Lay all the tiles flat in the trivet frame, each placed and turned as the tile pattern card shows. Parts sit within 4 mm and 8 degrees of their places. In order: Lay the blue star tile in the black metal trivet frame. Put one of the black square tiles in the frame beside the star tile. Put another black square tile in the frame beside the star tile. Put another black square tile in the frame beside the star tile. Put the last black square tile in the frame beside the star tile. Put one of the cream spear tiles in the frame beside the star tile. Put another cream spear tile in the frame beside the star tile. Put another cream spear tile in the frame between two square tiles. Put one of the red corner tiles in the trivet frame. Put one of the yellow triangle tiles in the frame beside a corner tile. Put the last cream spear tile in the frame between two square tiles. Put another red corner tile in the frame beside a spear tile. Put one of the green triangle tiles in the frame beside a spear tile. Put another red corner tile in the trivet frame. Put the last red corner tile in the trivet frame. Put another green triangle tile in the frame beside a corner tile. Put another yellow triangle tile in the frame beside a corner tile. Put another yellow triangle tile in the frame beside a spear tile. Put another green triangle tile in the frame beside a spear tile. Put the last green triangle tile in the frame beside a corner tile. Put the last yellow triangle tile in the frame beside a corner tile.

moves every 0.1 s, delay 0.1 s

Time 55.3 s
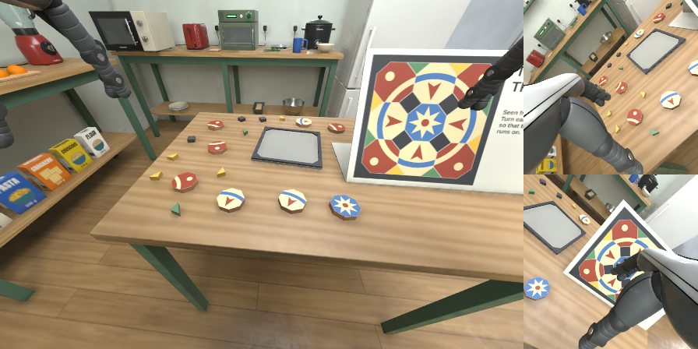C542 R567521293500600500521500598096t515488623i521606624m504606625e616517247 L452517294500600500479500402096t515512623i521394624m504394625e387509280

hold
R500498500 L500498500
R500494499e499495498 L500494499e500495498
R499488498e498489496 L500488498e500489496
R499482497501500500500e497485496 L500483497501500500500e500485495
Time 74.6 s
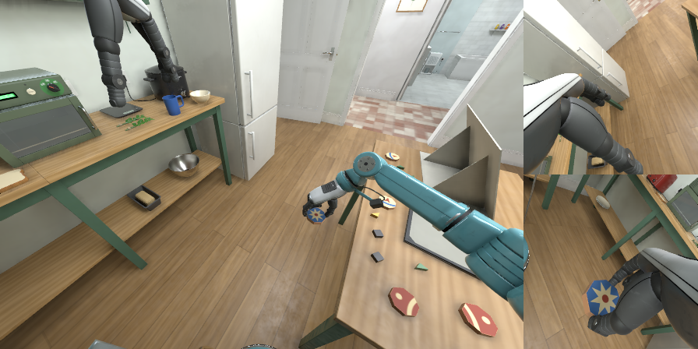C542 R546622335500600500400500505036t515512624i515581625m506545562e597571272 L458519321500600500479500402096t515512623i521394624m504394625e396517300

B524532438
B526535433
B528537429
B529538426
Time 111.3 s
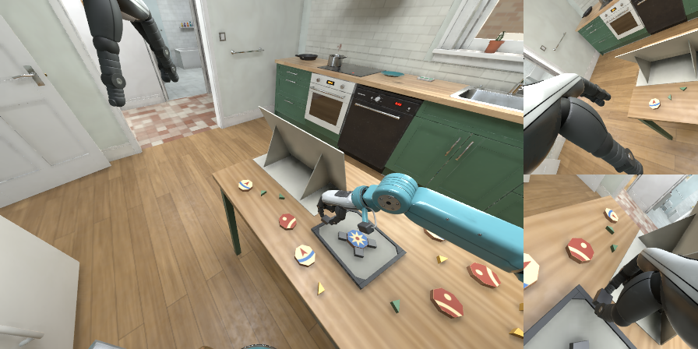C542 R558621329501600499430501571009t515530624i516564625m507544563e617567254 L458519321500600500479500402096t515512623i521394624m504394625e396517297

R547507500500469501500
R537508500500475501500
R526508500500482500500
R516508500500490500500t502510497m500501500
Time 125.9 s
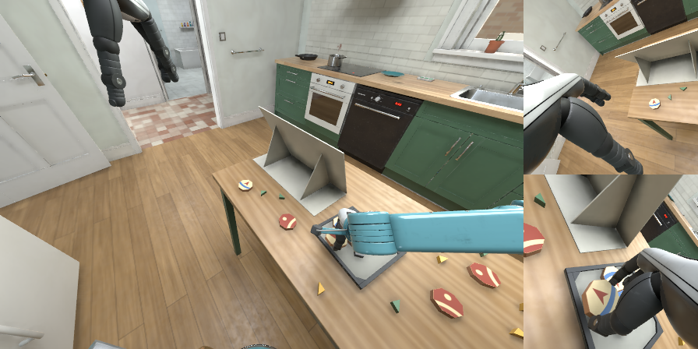C542 R561620316501600499529501596036t515512624i515581625m506545563e616544263 L458519321500600500479500402096t515512623i521394624m504394625e396517296

R552502518500460501500e534486450
R545504516500465501500e518486469
R539506514500469501500e508483484
R532505511501476501500e501486496
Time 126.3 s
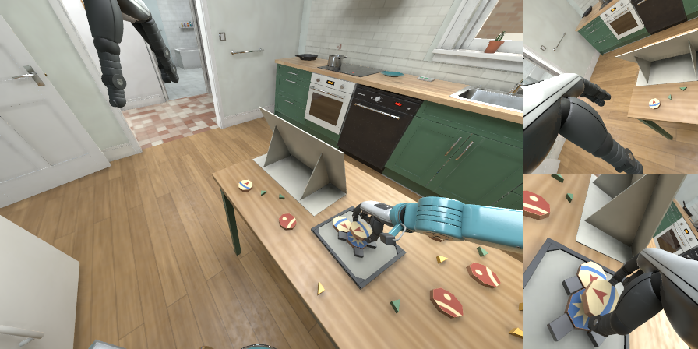C542 R579622321500600498481502598036t515512624i515581625m506545563e624540249 L458519321500600500479500402096t515512623i521394624m504394625e396517297

R525505509502482500500e500493499
R518507507501486499500e500504501
R511507505501491500500
R505505502500495500500
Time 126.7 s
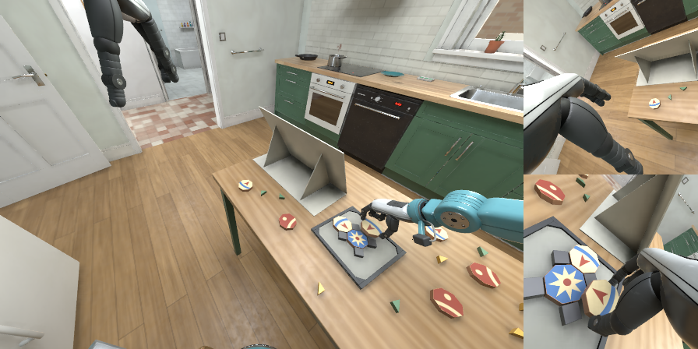C542 R589625324500600500456500590036t515512624i515581625m506545563e625538248 L458519321500600500479500402096t515512623i521394624m504394625e396516296

R502502501
R500501500
hold
hold
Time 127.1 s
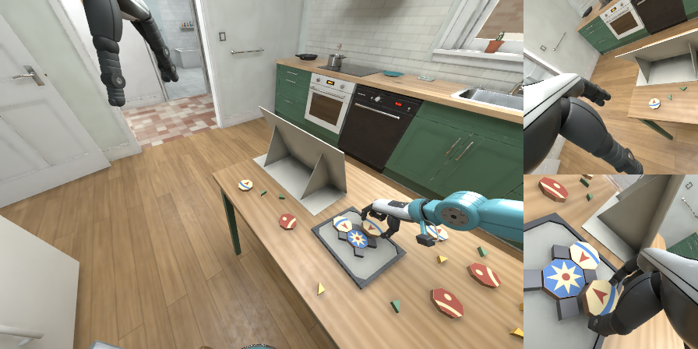C542 R590625325500600500455500589036t515512624i515581625m506545563e625539248 L458519321500600500479500402096t515512623i521394624m504394625e396516296

R500501500
R500503500
R500505500
R500506499e501508498
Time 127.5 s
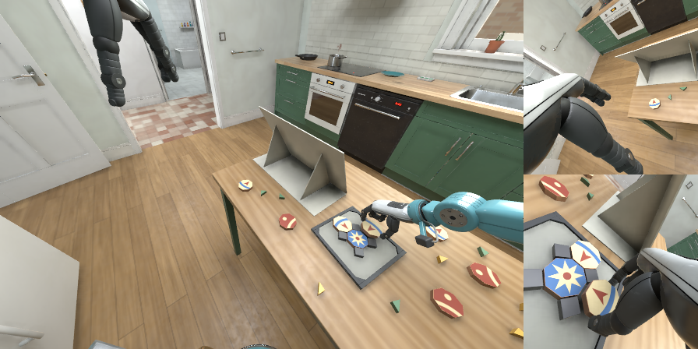C542 R590627325500600500455500589036t515512624i515581625m506545563e625539249 L458519321500600500479500402096t515512623i521394624m504394625e396516296

R499505499
R499504499
R498504500e501506498
R499506500
